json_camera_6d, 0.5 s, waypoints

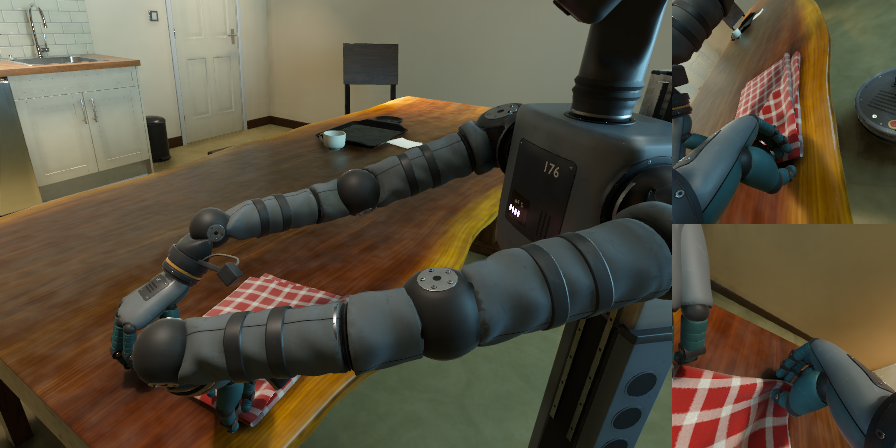R -281 209 677, -10 92 37, -77 17 -62, 16, tips 15 31 124, 21 62 125, 4 63 125, -12 61 122, -28 64 110. L -132 253 596, -3 90 44, -15 43 -89, 18, tips 15 -30 124, 21 -64 125, 4 -64 125, -12 -63 122, -28 -66 109. Camera 1277, 3 -90 -43
{"right": {"position": [-0.281, 0.209, 0.677], "rotation": [0.636, 0.347, -0.689, -0.765, 0.167, -0.622], "gripper": 0.016, "thumb": [0.015, 0.031, 0.124], "index": [0.021, 0.062, 0.125], "middle": [0.004, 0.063, 0.125], "ring": [-0.012, 0.061, 0.122], "little": [-0.028, 0.064, 0.110]}, "left": {"position": [-0.132, 0.253, 0.596], "rotation": [0.988, 0.090, -0.127, -0.153, 0.429, -0.890], "gripper": 0.018, "thumb": [0.015, -0.030, 0.124], "index": [0.021, -0.064, 0.125], "middle": [0.004, -0.064, 0.125], "ring": [-0.012, -0.063, 0.122], "little": [-0.028, -0.066, 0.109]}}

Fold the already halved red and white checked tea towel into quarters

{"right": {"position": [-0.276, 0.162, 0.670], "rotation": [0.631, 0.353, -0.691, -0.769, 0.163, -0.618], "gripper": 0.033, "thumb": [0.016, 0.023, 0.124], "index": [0.021, 0.071, 0.125], "middle": [0.004, 0.071, 0.125], "ring": [-0.012, 0.071, 0.122], "little": [-0.027, 0.073, 0.110]}, "left": {"position": [-0.124, 0.206, 0.588], "rotation": [0.997, 0.056, -0.060, -0.078, 0.431, -0.899], "gripper": 0.035, "thumb": [0.015, -0.022, 0.124], "index": [0.021, -0.072, 0.125], "middle": [0.004, -0.072, 0.125], "ring": [-0.012, -0.072, 0.122], "little": [-0.028, -0.074, 0.110]}}
